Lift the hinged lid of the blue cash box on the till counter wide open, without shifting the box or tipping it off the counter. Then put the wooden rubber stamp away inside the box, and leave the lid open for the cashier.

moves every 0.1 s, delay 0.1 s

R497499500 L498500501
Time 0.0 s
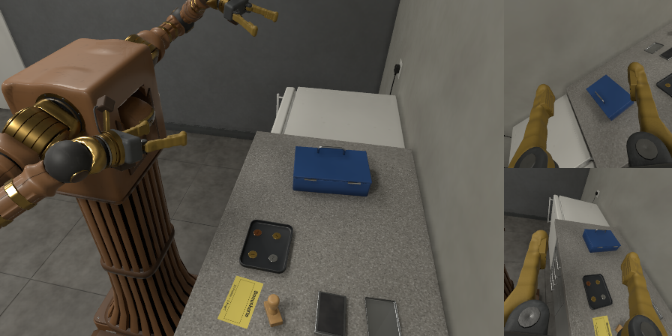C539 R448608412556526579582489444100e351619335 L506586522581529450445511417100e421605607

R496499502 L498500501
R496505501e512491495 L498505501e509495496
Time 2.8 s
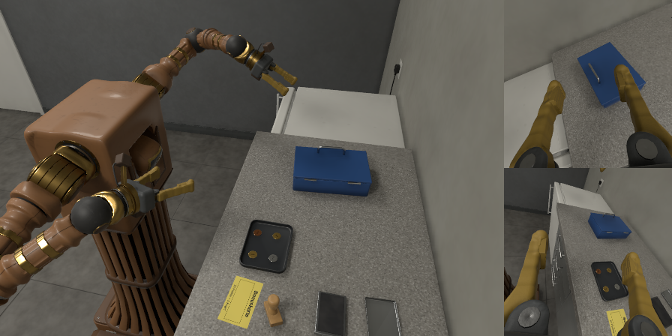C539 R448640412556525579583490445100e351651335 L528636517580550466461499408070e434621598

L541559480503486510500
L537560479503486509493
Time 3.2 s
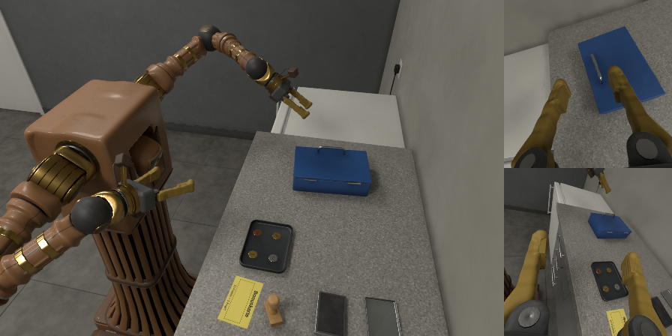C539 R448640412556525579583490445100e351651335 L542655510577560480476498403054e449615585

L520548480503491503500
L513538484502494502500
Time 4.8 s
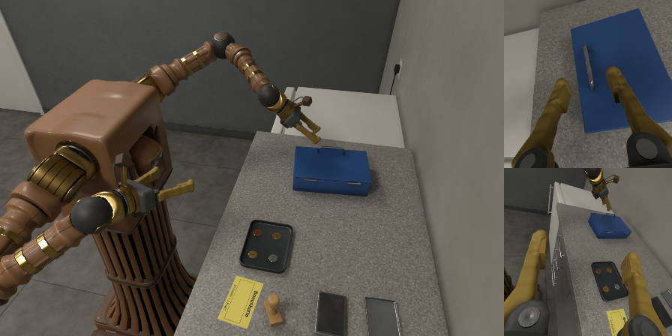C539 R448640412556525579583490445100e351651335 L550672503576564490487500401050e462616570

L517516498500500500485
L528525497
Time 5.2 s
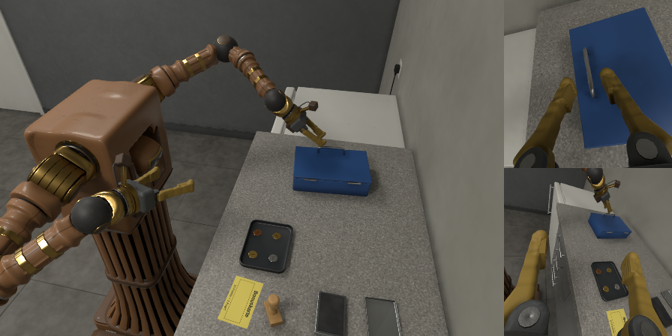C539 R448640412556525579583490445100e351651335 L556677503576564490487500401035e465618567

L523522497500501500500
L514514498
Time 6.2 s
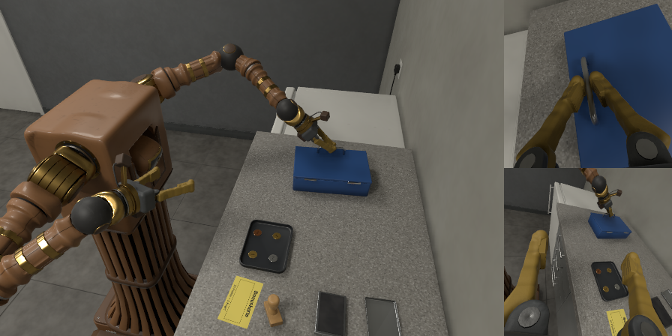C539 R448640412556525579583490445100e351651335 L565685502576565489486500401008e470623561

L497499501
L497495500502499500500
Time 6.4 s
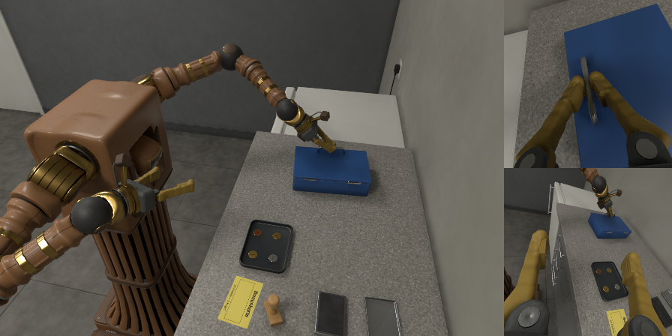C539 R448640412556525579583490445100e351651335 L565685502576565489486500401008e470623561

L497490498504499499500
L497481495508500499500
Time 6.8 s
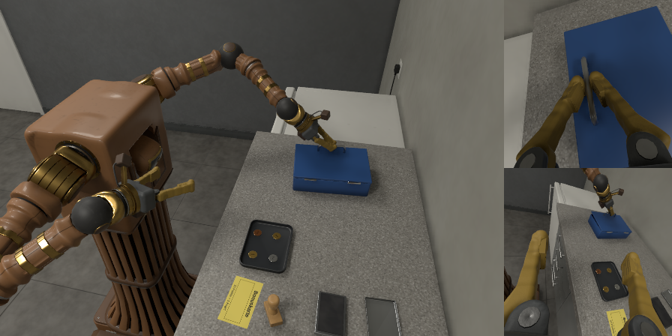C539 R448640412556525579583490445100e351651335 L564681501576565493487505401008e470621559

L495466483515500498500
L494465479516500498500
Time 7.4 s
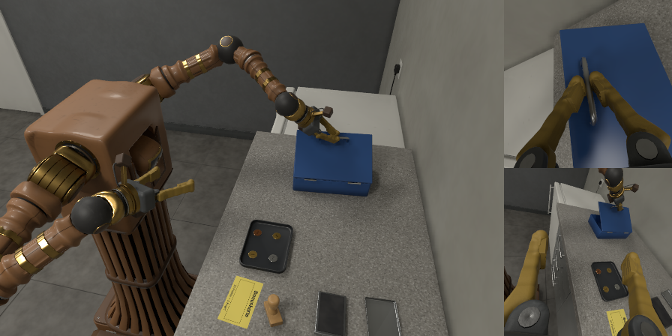C539 R448640412556525579583490445100e351651335 L563666491579561509487531406008e470610546

L492477464517500498500
L492481461517500498500
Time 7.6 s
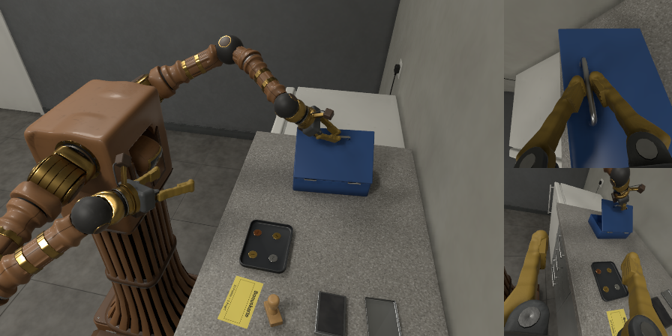C539 R448640412556525579583490445100e351651335 L562662486579559515488540409008e471608539

L491485460516501498500
L491490459516501498500
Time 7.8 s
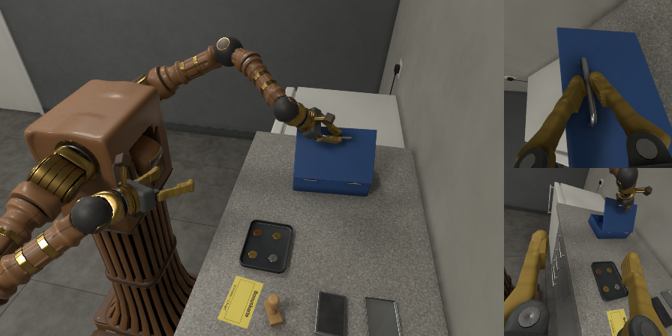C539 R448640412556525579583490445100e351651335 L562658480580557521489548413008e470606530

L491494459516501498500
L490498459516500498500
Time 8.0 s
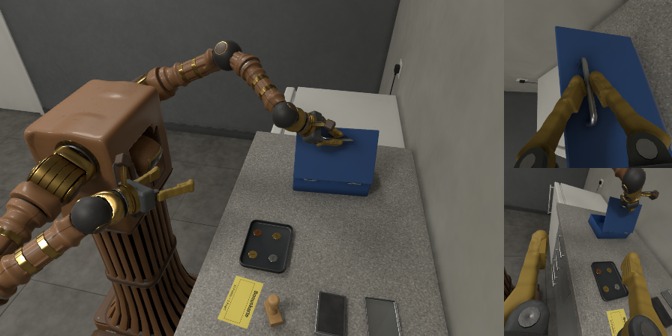C539 R448640412556525579583490445100e351651335 L561656473581553526489556418008e470606522

L490502459516500498500
L491506461516500498500
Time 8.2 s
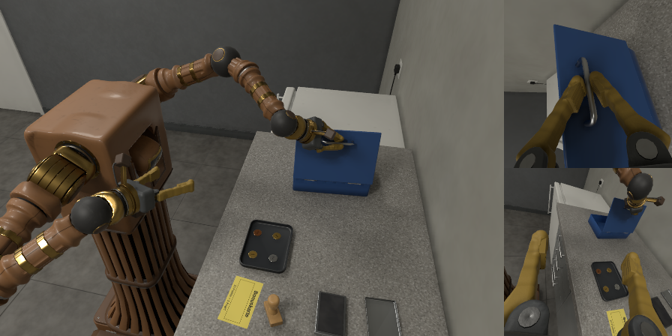C539 R448640412556525579583490445100e351651335 L560656467581550531490564424008e469608513

L491509465515500498500
L492510472513501498500
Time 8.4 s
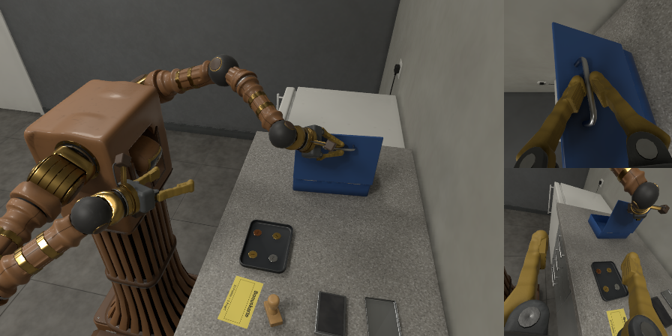C539 R448640412556525579583490445100e351651335 L559656460582546535491570430008e468611504

L492509479510501499500
L493507489
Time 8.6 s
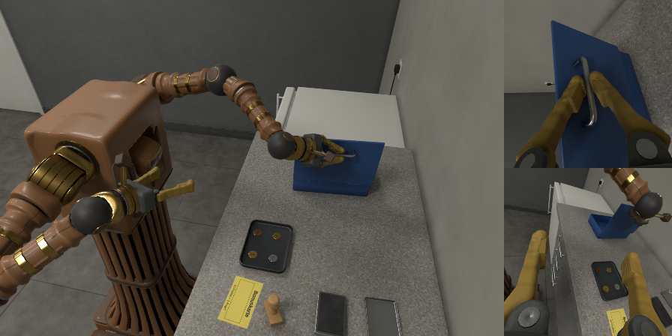C539 R448640412556525579583490445100e351651335 L558658455582542538491576435008e467615496

hold
L495503500501500500500
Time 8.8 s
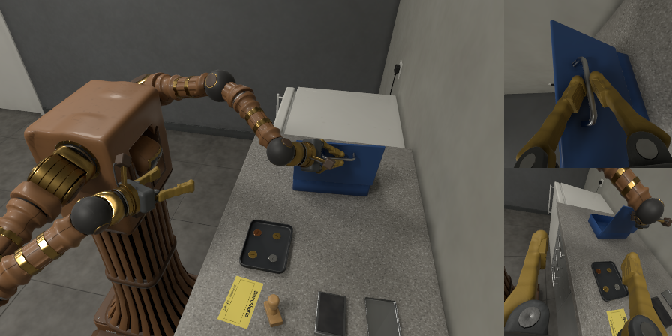C539 R448640412556525579583490445100e351651335 L558659453582541539491578438008e466618493

hold
hold
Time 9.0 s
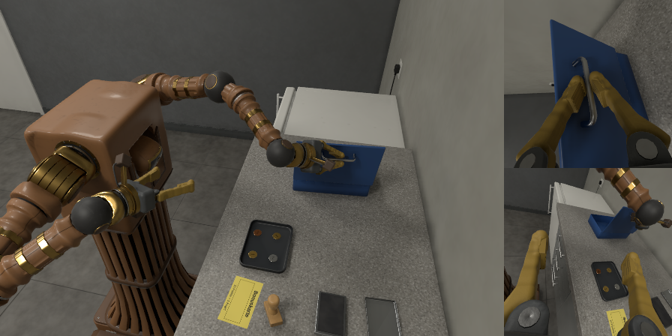C539 R448640412556525579583490445100e351651335 L558659452582540539492578438008e465618492

hold
hold
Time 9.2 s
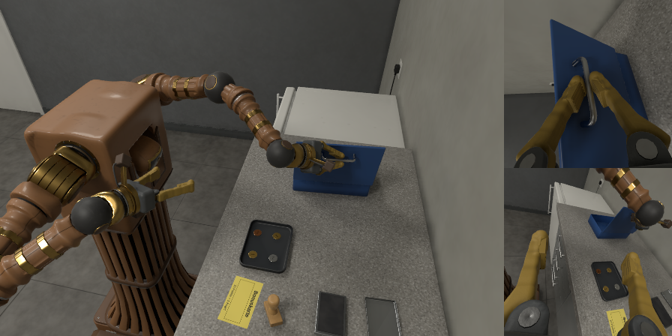C539 R448640412556525579583490445100e351651335 L558659452583540540492578438008e465618491

R502508496497503505500 L496501504500500500515
R508518490494506510493 L494500503
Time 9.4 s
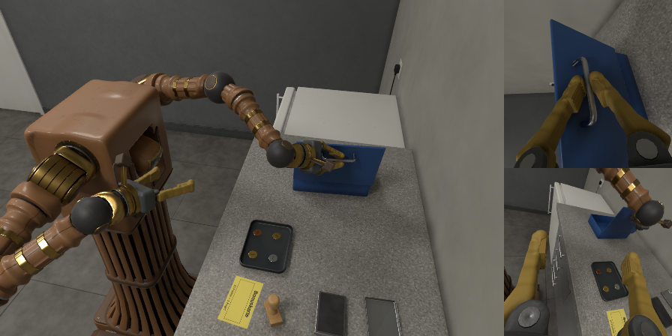C539 R448640412556525579583490445100e351651335 L558659452583540540492578438008e465618491

R515530482490510516500 L486496499
R520537475488514520489 L476489494
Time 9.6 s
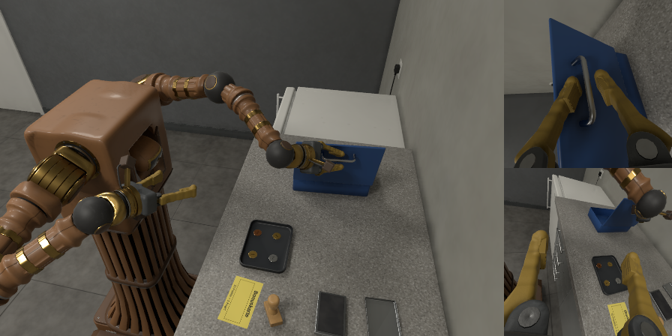C539 R450644410557532576581493442096e352650335 L557659452583540540492578438023e465619491

R523540470487517521500 L461481490498500500500
R524539467487519521496 L450476490497499501503
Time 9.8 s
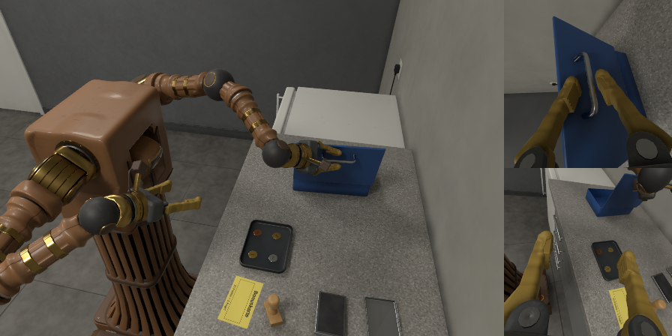C539 R454650406558544569577498436089e354647334 L554657451583540539492578438023e465616492

R524537465487521520500 L443470503493498501500
R525535464487523518496 L440468519489497501504
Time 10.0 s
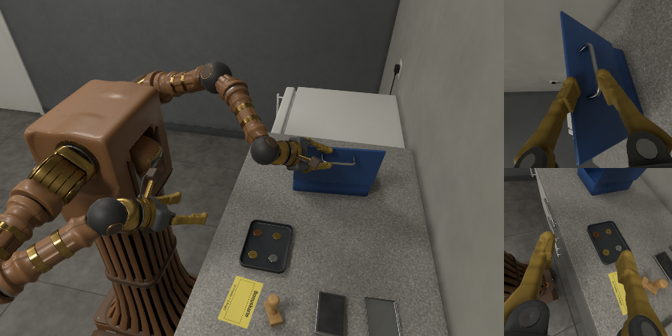C539 R459657400559555559570502429085e357644333 L546653449583541539492577436026e463611493

R526532464488524515500 L439466534485495501500
R527529465489525513495 L440467545483494502503
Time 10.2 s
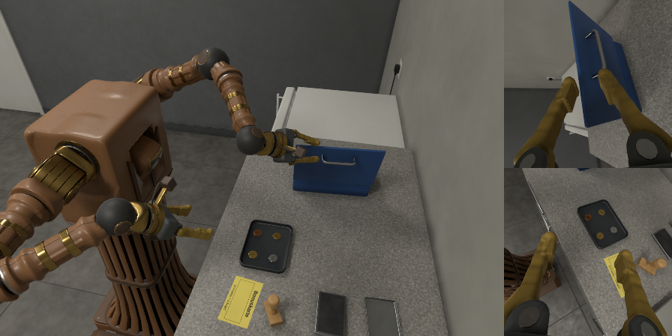C539 R463663394559565547560503420081e360639333 L536648452582543537492573432030e461603498

R528525466490525510500 L445470553481494502500
R528523467491526507496 L451474561480494502504e498478573
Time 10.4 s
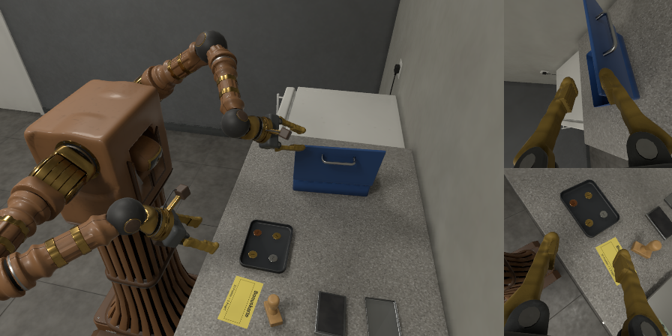C539 R468668389560572535549502413076e365635332 L527643459581547535494565425033e459594507

R529520469492526504500 L462480569479493502500
R530517470493527502496 L472487575479493502504
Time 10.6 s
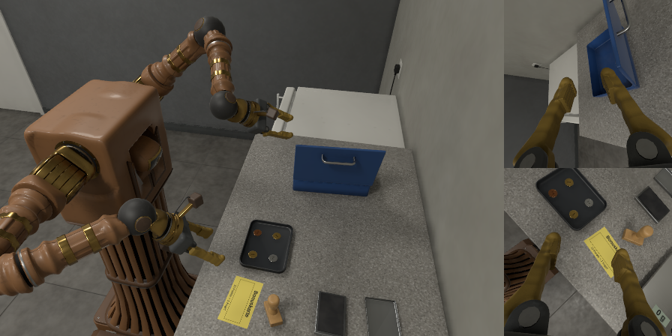C539 R473672383561576523536499407072e369631333 L519639469580552531496556418037e457588520

R531515473495527499500 L482494579479493502500
R532513475496528497496 L490500581480494503503
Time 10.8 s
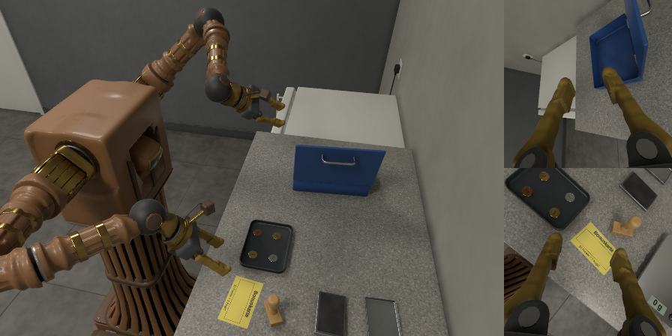C539 R478675378563577511521496402068e374627333 L515636481579555527498546411041e456586535

R532512478498527494500 L498504582481494503500
R532510481499527492494 L503506582481494502503
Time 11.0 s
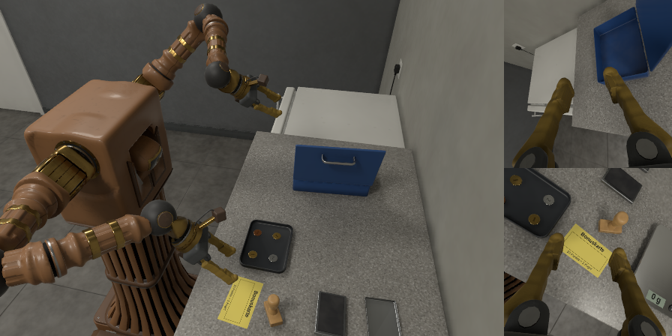C539 R484677374564576499506494400064e380623335 L514636494577559523500536407044e453587550

R530508484501526490500 L505508582482494502500
R527507487502524489500 L506509581482494502500
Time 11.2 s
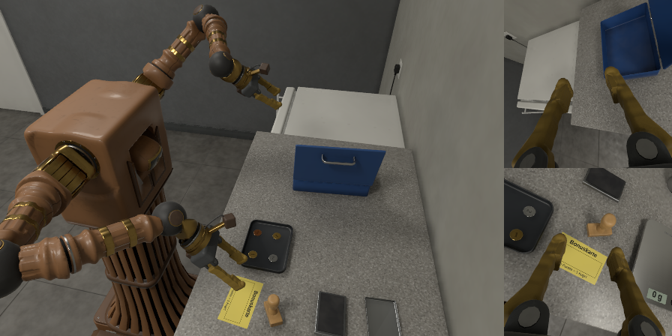C539 R489679371567574489491494401058e386621336 L515637507576562519503526403047e450592566

R522505490503520489500 L506508577483495501500
R516504493502516490500 L506508571484495501504
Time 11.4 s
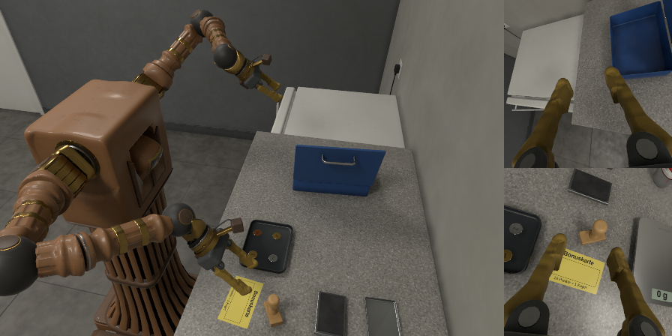C539 R493680369568571483480495402058e392621337 L516639517575564516505518402047e444600580

R509502496502510493500 L504506557487496501500
L503504543491497501500
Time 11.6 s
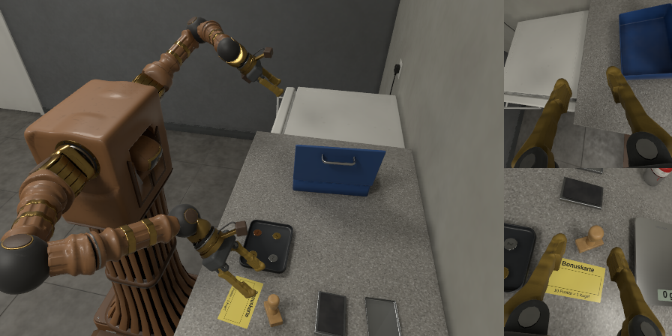C539 R497681368570567476469499405058e395621339 L517640531574566510508507401051e438609591

L501502525495498500500
R499499500 L499501513
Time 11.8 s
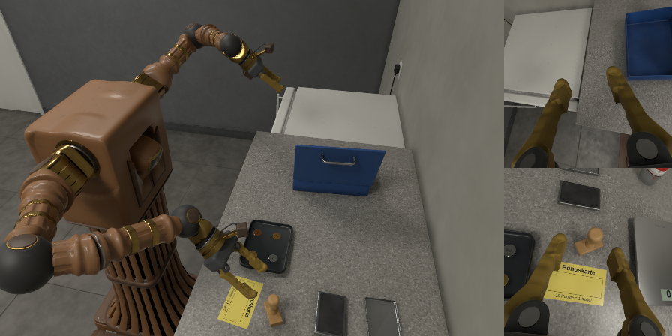C539 R498682368571566475466500406058e397622339 L518641537574567508509502400051e434616597

hold
hold
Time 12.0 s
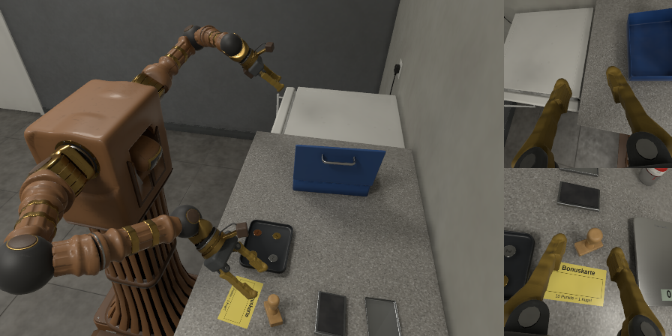C539 R498681367571565475466500406058e397622339 L518641540574567508510500400051e433619598

hold
hold
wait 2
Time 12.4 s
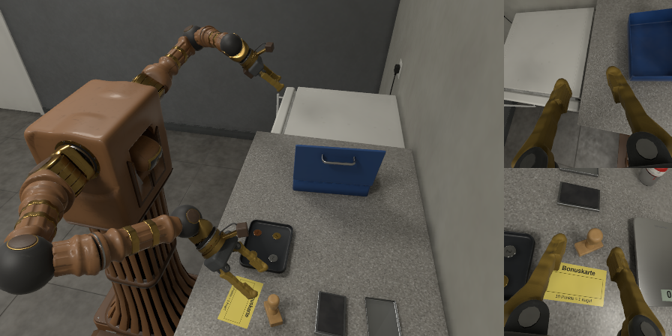C539 R498681367571565475466500406058e397622339 L518642540574567508510500401051e433619599

R497499500
R496499500
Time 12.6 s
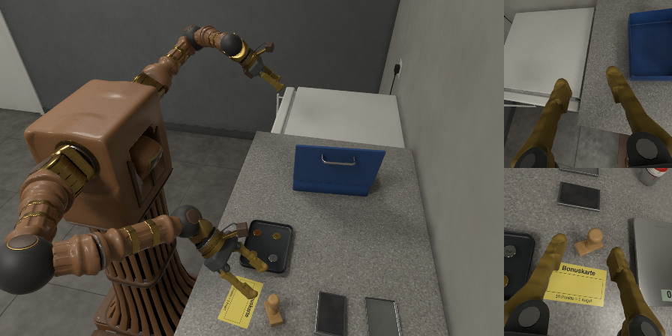C539 R498681367571565475466500406058e397622339 L518642540574567508510501401051e433619599

hold
hold
